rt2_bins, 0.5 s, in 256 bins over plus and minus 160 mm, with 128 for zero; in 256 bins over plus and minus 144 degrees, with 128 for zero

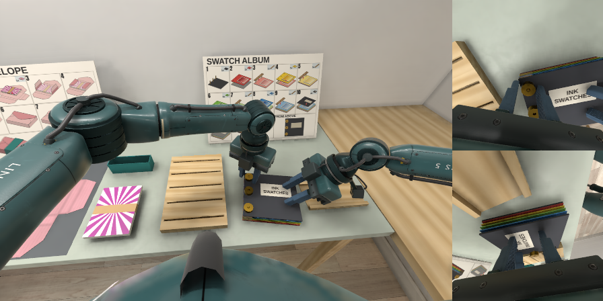R 375 -201 44, 11 57 -81, -98 19 0, 40. L 445 -102 42, 0 0 -100, -60 -80 -1, 32. Base. Head -5 45. Camera 109 -6 490, 70 -6 -71, -8 -100 0

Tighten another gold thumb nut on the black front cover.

0 128 128 128 128 128 128 162 128 127 129 128 128 182 180 128 128 128 128 128
